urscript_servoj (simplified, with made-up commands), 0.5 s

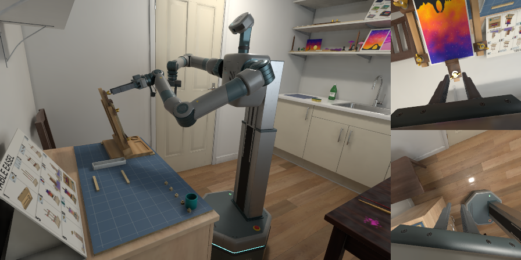R joints 117 76 -121 138 90 -82 -15, 394 -379 1016, 0 0 -100, -97 26 0, 30. L joints 59 0 -59 96 -19 -99 59, 781 -25 1146, 93 22 -29, -21 98 5, 40. Torso joints 763. Base. Camera 721 1193 1324, -30 -90 -31, -95 30 5
right: servoj([2.0414, 1.3262, -2.1141, 2.4046, 1.5765, -1.4347, -0.2613])
right: rq_move(195)
left: servoj([1.0303, -0.0013, -1.0251, 1.6686, -0.3241, -1.7265, 1.0251])
left: rq_move(175)
set_torso([0.763])
set_base([0.000, 0.000, 0.0000])

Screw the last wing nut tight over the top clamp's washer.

right: servoj([2.0381, 1.3244, -2.1160, 2.4041, 1.5729, -1.4317, -0.2598])
left: servoj([0.8290, -0.1684, -0.7184, 1.6208, -0.5866, -1.5315, 1.9758])
set_torso([0.764])
set_base([0.000, 0.000, -0.0003])
